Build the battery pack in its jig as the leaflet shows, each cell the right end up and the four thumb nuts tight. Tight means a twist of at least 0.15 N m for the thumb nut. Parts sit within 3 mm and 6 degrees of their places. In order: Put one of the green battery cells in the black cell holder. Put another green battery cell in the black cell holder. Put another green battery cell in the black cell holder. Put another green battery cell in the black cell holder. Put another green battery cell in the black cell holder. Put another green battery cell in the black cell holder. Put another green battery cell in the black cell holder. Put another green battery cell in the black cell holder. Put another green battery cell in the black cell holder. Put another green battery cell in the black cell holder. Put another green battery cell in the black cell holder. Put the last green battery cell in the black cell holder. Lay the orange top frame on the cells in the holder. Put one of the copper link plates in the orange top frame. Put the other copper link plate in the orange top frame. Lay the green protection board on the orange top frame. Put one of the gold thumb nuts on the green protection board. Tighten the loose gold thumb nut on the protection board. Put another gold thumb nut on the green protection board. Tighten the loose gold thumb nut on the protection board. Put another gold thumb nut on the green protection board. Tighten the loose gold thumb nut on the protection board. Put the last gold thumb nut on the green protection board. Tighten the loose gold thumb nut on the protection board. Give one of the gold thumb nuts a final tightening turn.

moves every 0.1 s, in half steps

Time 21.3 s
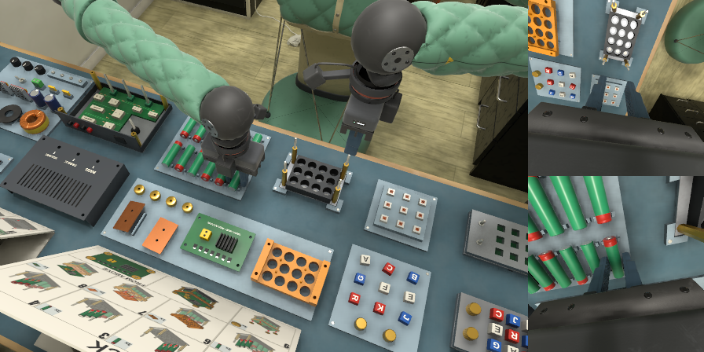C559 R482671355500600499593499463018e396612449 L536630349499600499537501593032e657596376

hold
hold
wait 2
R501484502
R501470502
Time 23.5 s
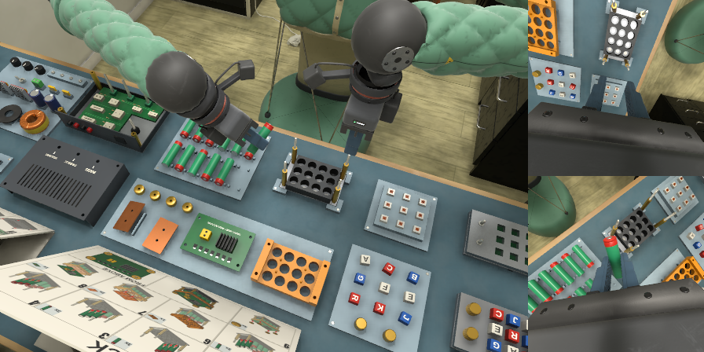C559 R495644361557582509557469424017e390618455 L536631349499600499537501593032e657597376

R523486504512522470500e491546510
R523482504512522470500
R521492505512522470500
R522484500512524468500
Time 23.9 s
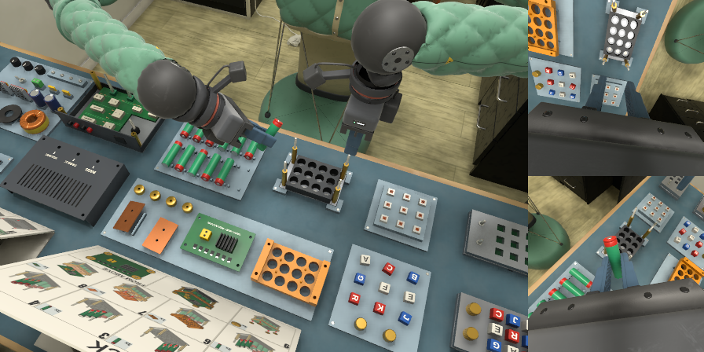C559 R500642361574567505537466413017e387626458 L536630349499600499537501593032e657597376

R522486502512522470500 L496494506
R520486503512522470500 L490492508e484496491
R520488503510522471500 L486488509
R520488501510524471500 L483486511
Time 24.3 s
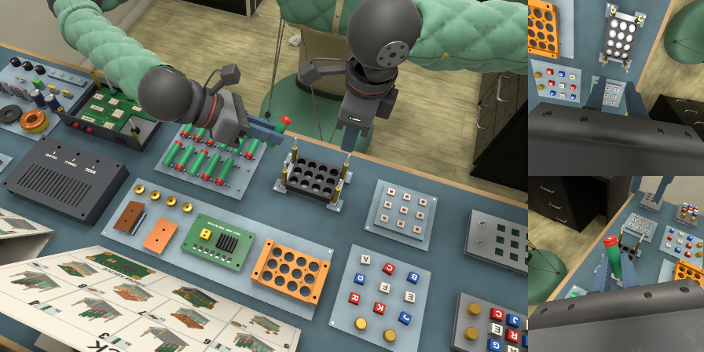C559 R504640361587550497515469406017e384634462 L534629350499600499537501593032e656595376

R520488501510522471500 L480488510
R519486499511520472500 L476482509
R519488499511520472500 L476480511
R518488497511520472500 L477480513
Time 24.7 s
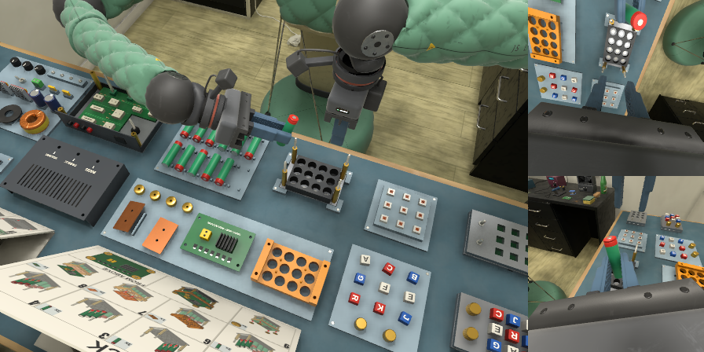C559 R509638360594532487495476403017e383642466 L529626352499600499537501593032e652593375

R516488498511522472500 L477480513
R518488497509520473500 L474480512
R518488497510520475500 L476482511
R518490496510518475500 L480484510
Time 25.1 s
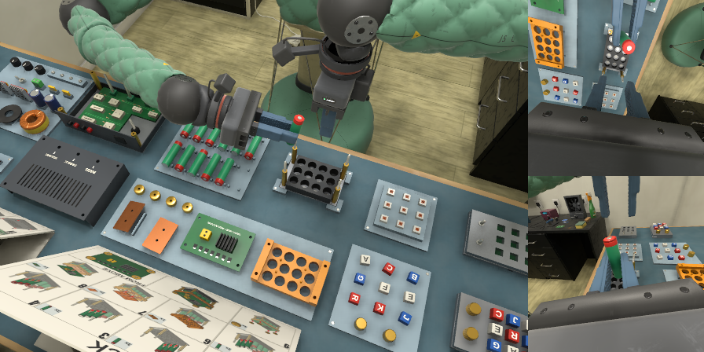C559 R512636359595517475477487404017e383650469 L524623353499600499537501593032e647591373

R517488494508518476500 L484486508
R517492494509516478500 L488488507
R523492493509516479500
R526494490508514482500
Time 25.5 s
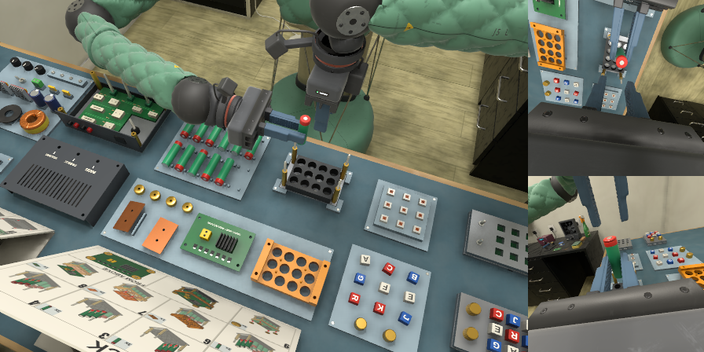C559 R516634358594504465465497406017e383655470 L522621355499600499537501593032e645590373

R529498487504510488500
R530506482
R497502497500500500500 B500500500
hold
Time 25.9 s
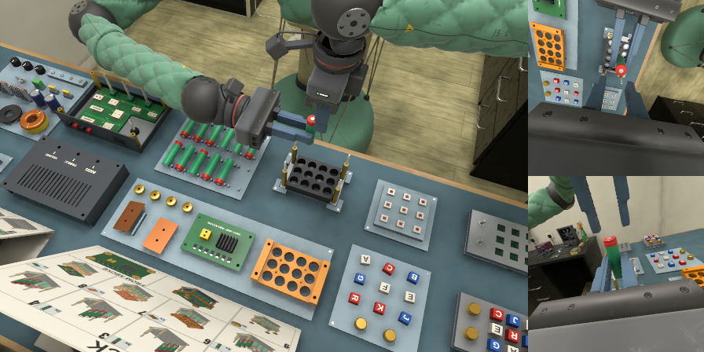C559 R519634357593501463463498407017e385657469 L522622354499600500537501593032e644591372

hold
R496500500
hold
R499498503 L499496503
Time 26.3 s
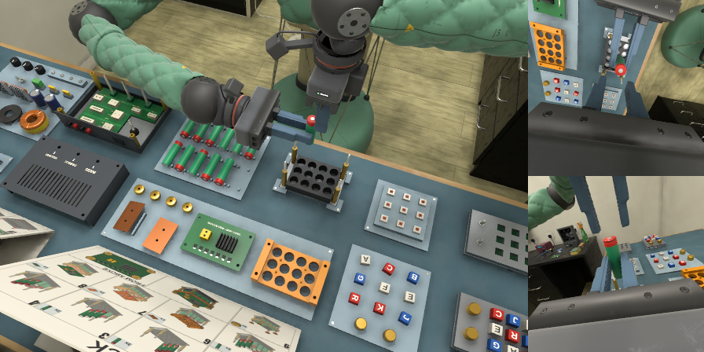C559 R519634357593501463463498407017e385657469 L522622354499600499537501593032e644591372

R498496501 L498498501
hold
hold
R498496501
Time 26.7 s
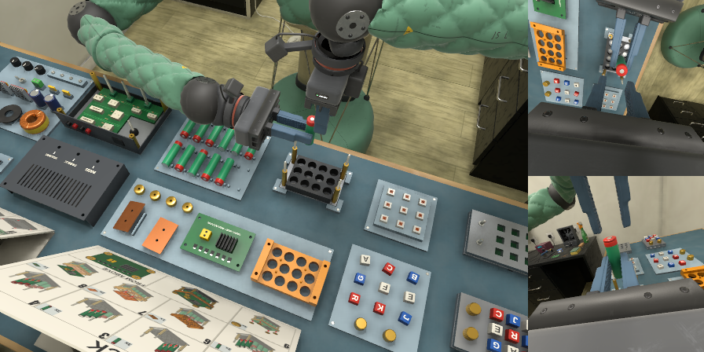C559 R519634357593501463463499407017e385656469 L522622354499600500537501593032e644591373

hold
hold
hold
Re503504497 L500496504
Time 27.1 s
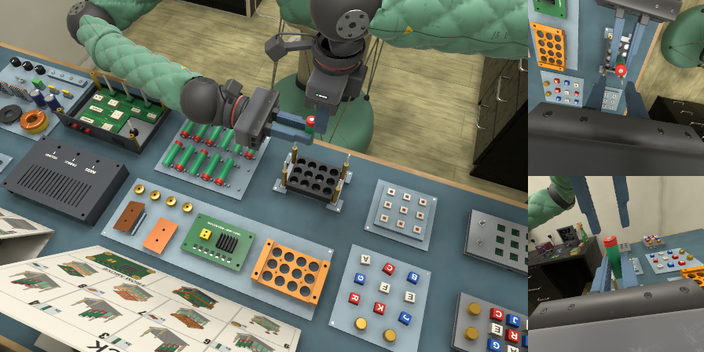C559 R519634357593501463463499407017e384656469 L522622354499600499537501593032e645590373

Re497482497
Re492462496
Re492456495
Re493456494
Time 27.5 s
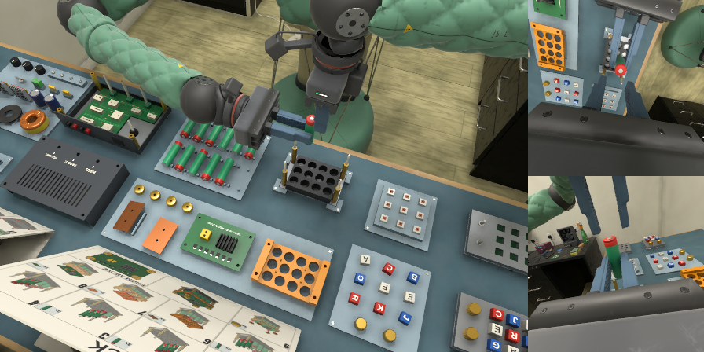C559 R519633357593501463463499407017e382648469 L522622354499600499537501593032e645590373

Re495458493
Re498456494
Re498460494
Re500460494
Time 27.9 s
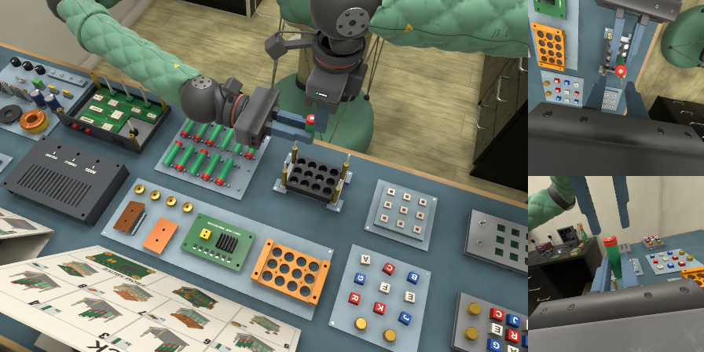C559 R519633357593501463463499407017e381637468 L522622354499600499537501593032e645590373

Re502472493
hold
Re504502494
hold
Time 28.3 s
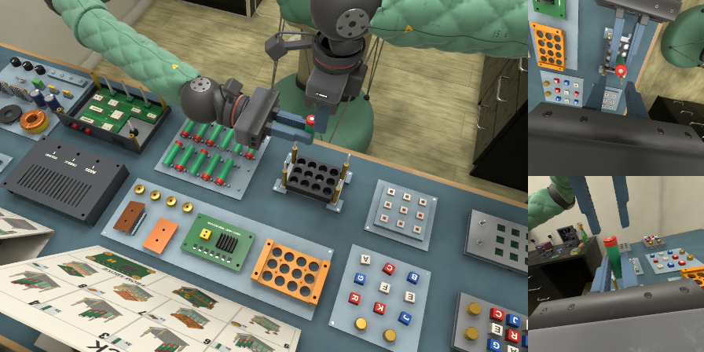C559 R519633357593501463463499407017e380632468 L522622354499600499537501593032e645590373

hold
hold
L494498507
L487500511
L482502515
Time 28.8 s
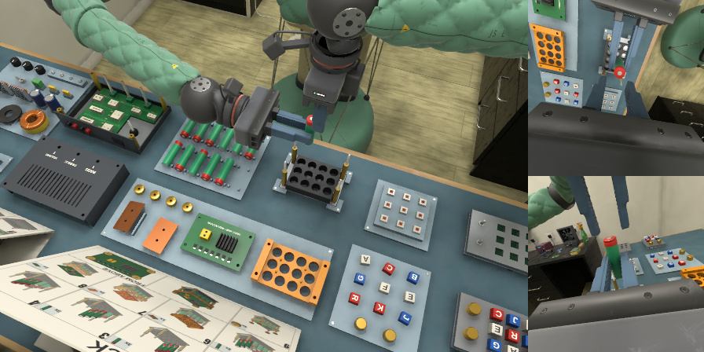C559 R519633357593501463463499407017e380632468 L521622355499600499537501593032e644590372

L481502513
L485506510
L491510505
L495512504
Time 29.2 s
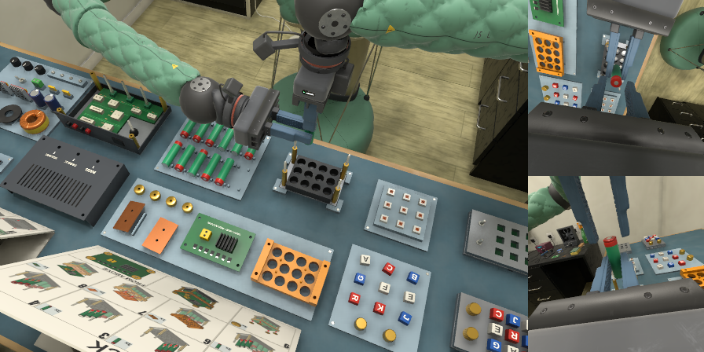C559 R519633357593501463463499407017e380632468 L518624357499600499537501593032e641590371

L497508503
L497504503
hold
hold
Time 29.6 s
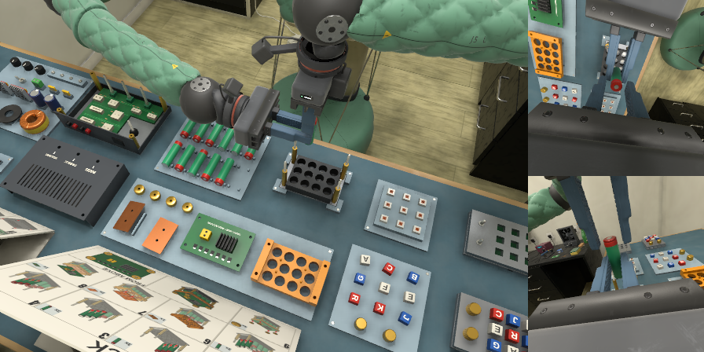C559 R519633357593501463463499407017e380632468 L517625357499600499537501593032e641591371

hold
L501498504500500500468
hold
L501496502
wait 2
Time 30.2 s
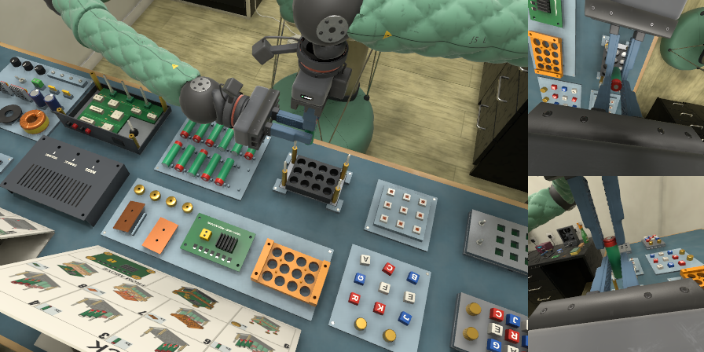C559 R519633357593501463463499407017e380632468 L518625357499600500537501593017e641591371

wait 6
L500496500
hold
hold
L501496502
R500498504497500499515
R500498504497500499507
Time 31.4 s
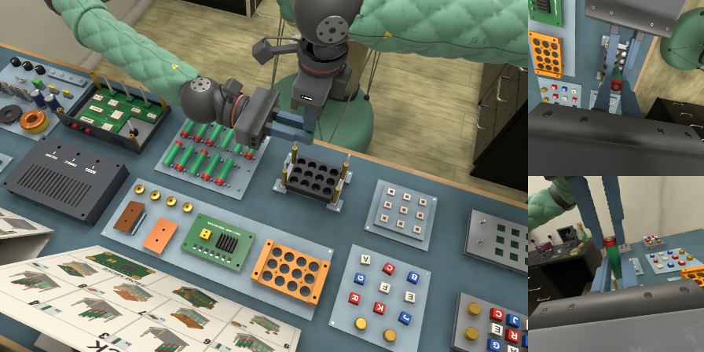C559 R519633357593501462462499407017e380632468 L518625357499600500537501593017e641591371

hold
hold
hold
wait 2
R493496505
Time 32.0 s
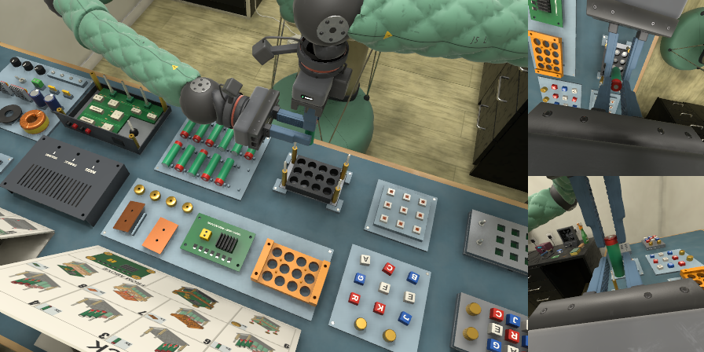C559 R518633357593500462462498407024e380633468 L518625356499600499537501593017e641591371

R484496508 L501496502
R473498512 L506498498
R468498516501498502500 L510500492
R464500518497494510500e485478518 L517504483
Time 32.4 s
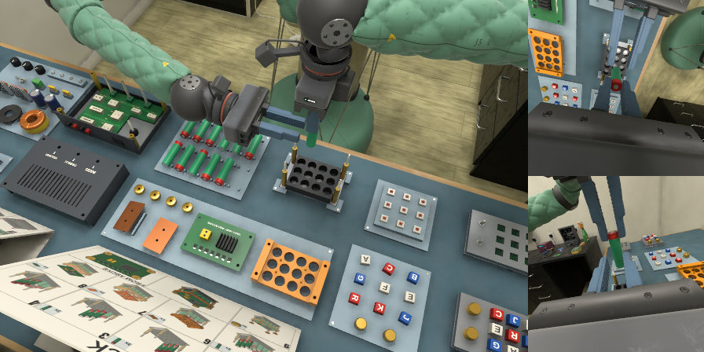C559 R513634360593502463463498407024e378633472 L519626355499600499538501593017e642592371

R467500519493488515500 L523504476e511514500
R473502519492484518500 L529506474
R477500517491484521500 L528502472
R481506518491484522500 L527512475
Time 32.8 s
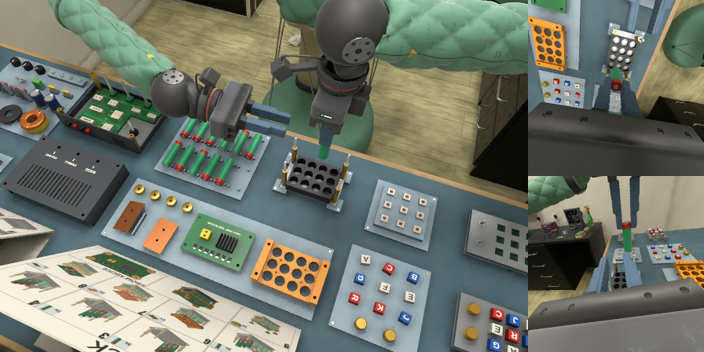C559 R507635363595512473474487404024e375624476 L525628349499600500537501593017e646594372

R480502516492482524500 L523510476
R478504517490482525500 L521510482
R479504518488480526500 L515510488
R478506521489480528500 L507512495
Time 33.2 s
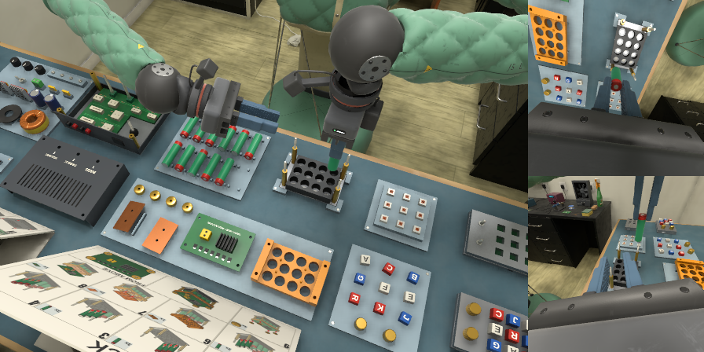C559 R502636366595528484491477403024e375614476 L528631345499600500537501593017e650596373

R477504519489480528500 L502516499
R477506517489480528500 L501520502
R480506516489478528500e515460484 L501522502
R479506518490478529500 L501526502
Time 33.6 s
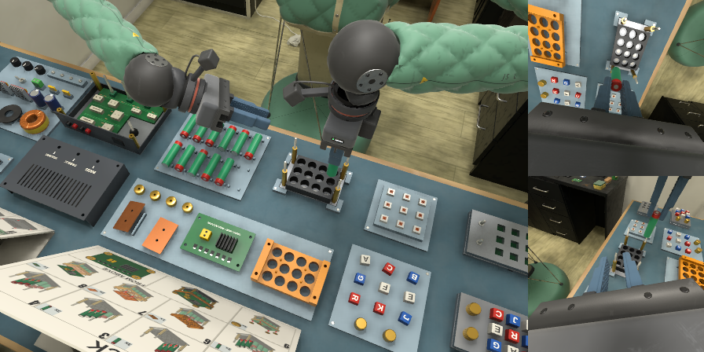C559 R498638369589545495510469405024e376605476 L529636345499600499537501593017e651598373

R479506518490478529500 L501526502e492514496
R478508517488478530500 L499528503
R480506516488478530500e519464482 L499528503
R480504516488478530500 L499528503
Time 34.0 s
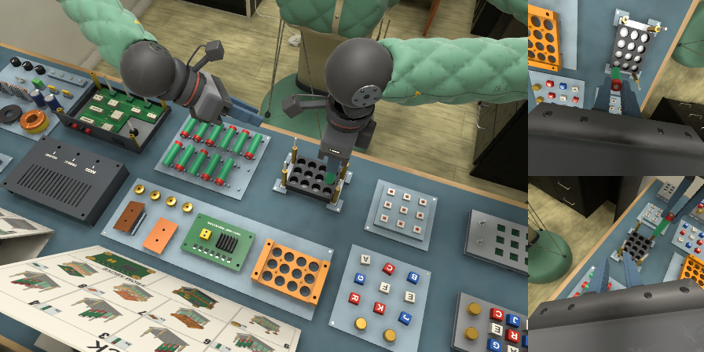C559 R493640372578563503532466412024e379596475 L528642345499600500537501593017e651600373

R482506515488478530500 L501528502
R481508513488478530500 L499528503
R481506511488478530500 L498524501
R483510511488478530500e524466478 L499520503
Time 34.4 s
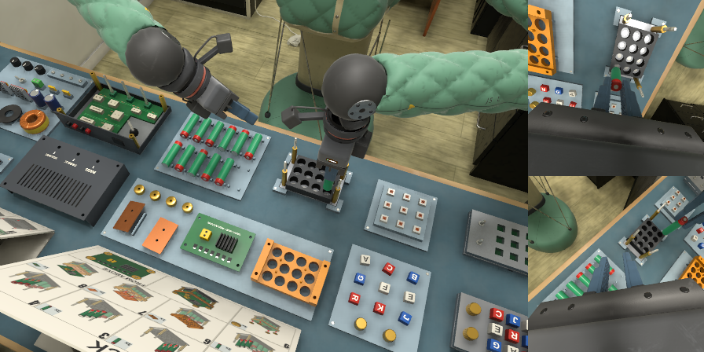C559 R489642374562578508552467421024e382588473 L528648345499600500537501593017e651603372

R486514509488478530500 L501518502
R489518511488478530500 L501514502
R489518511489478528500 L501510502
R488520509489478528500 L499502503
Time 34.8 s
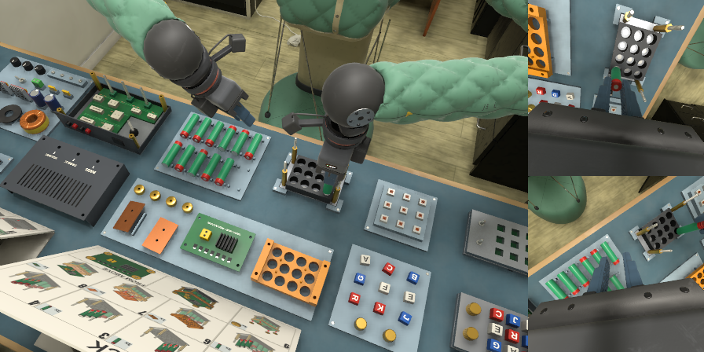C559 R487646376544589509570473434024e386580471 L529652345499600500537501593017e652605372

R488522507489480528500e526474478
R488522509489480528500
R488524509488480526500
R488524507488482526500
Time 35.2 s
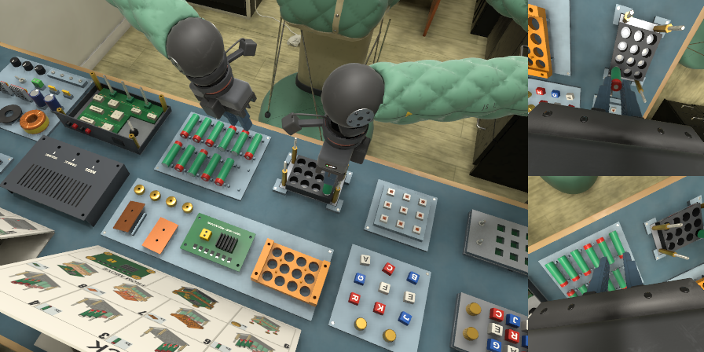C559 R484651377524597506583483447024e390574468 L529652345499600500537501593017e652605372

R488526507489482523500
R490524508491482522500
R490526508491484522500
R491522505491486521500e525486480
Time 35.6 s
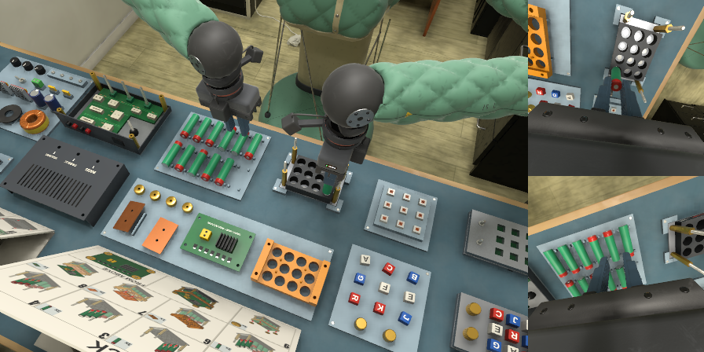C559 R483657377508600502591494458024e394571466 L528652345499600500537501593017e651605372

R493522505492486518500
R497522503494492513500
R501524502
R501524502
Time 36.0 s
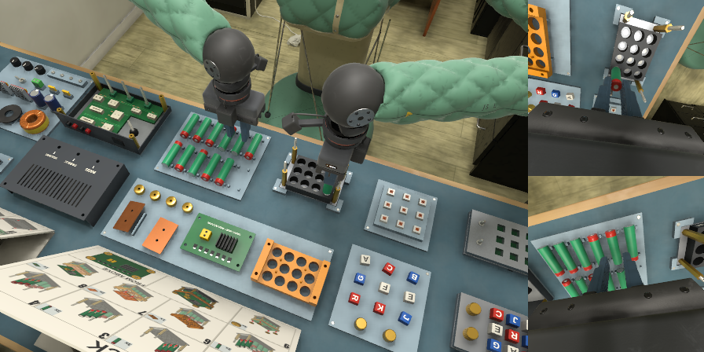C559 R482662377500600499593499463024e397569464 L529652345499600500537501593017e651605372

R501518502
R501510504
R501502504
hold
hold
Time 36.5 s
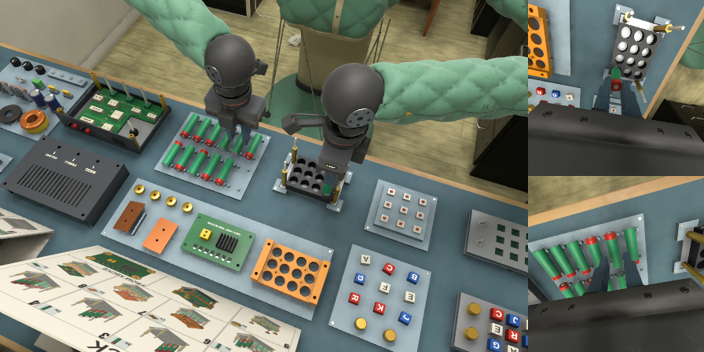C559 R482664378501600499593499463024e397570463 L529652345499600500537501593017e651605372

R499502503 L499498503
R499508503 L500500504
R499512503 L501502504
R499514503 L501502504
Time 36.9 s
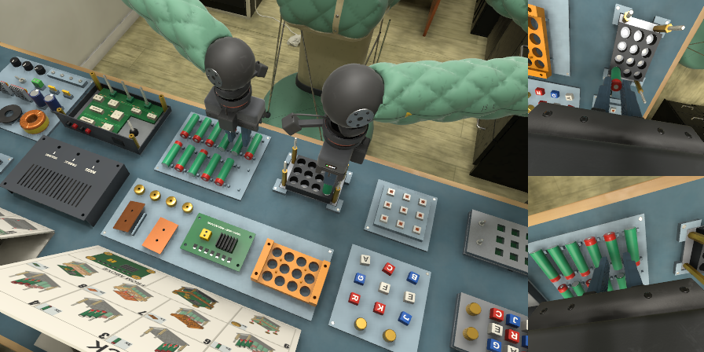C559 R482666378501600499593499463024e397571463 L529652345499600499537501593017e652605372

R497516503e503516486
R497516503 L500498504
R497514503 L500498504
R497512503 L500500504
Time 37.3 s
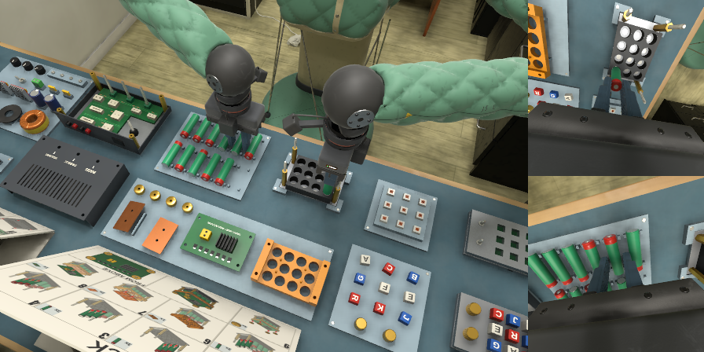C559 R482670378501600499593499463024e397572462 L529653345499600499537501593017e652605372

hold
R499500503
L499496503
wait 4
L501498502
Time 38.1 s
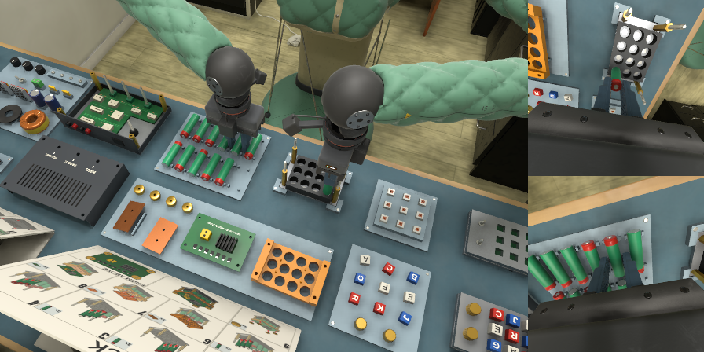C559 R482671378501600499593499463024e396573462 L529653345499600500537501593017e652606372

L501500502
hold
L499500503
L499502503
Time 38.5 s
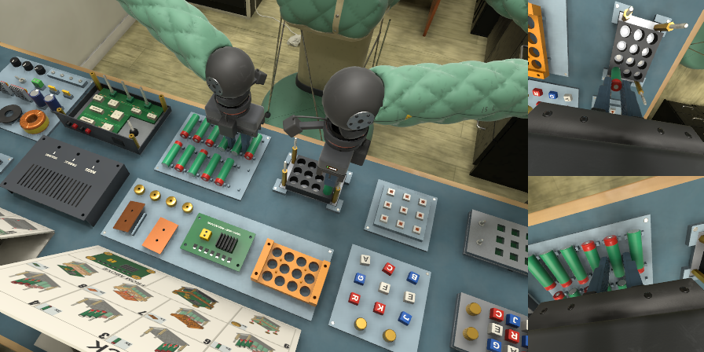C559 R482671378501600499593499463024e396573462 L529654345499600500537501593017e652606372

hold
hold
hold
L499500503
L499502503
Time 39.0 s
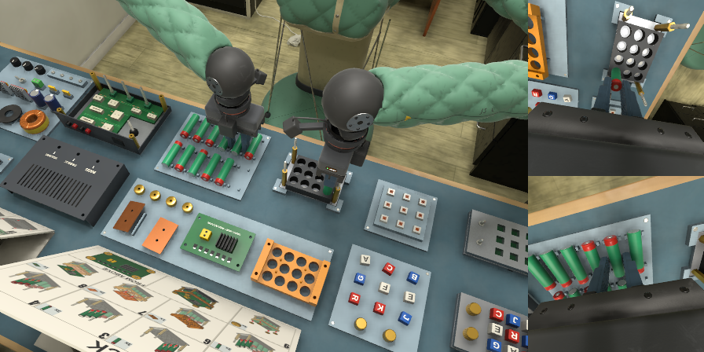C559 R482671378501600499593499463024e396573462 L529655345499600500537501593017e652606372

L499506503
L501506502
L501506502
L500504500
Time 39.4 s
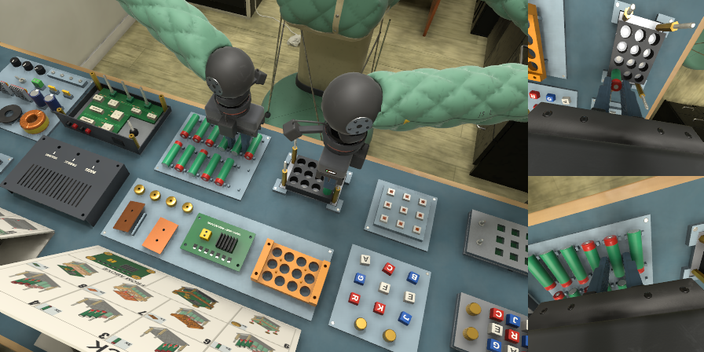C559 R482671378501600499593499463024e396573462 L529656345499600500537501593017e652607372

hold
hold
L499498503
hold
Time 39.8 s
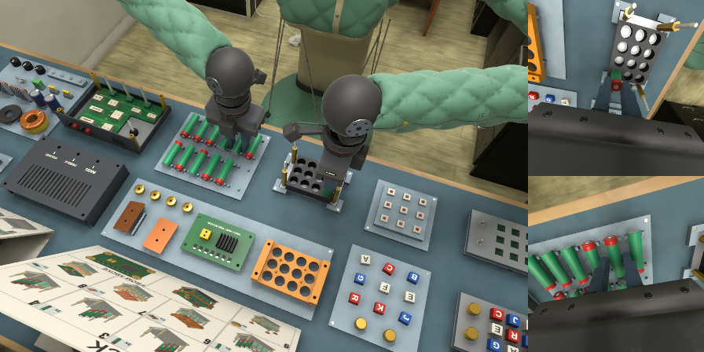C559 R482671378501600499593499463024e396573462 L529657345499600500537500593017e652608372

R499498503502500499476 L499498503498500501514
L501496502500500500509
hold
hold
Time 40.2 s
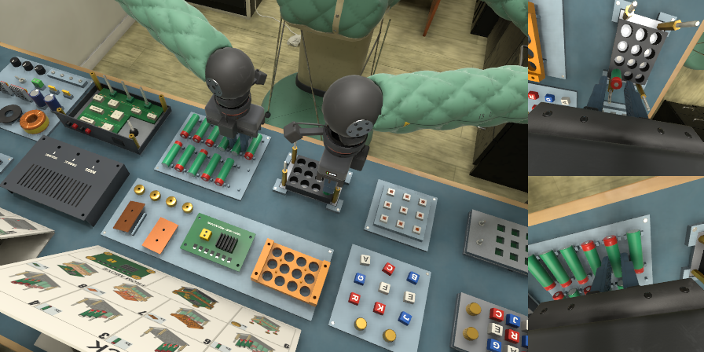C559 R482671378501600500593499463017e396573462 L529657345499600500537500593026e652608372

L497496503
hold
L499496503
hold
hold
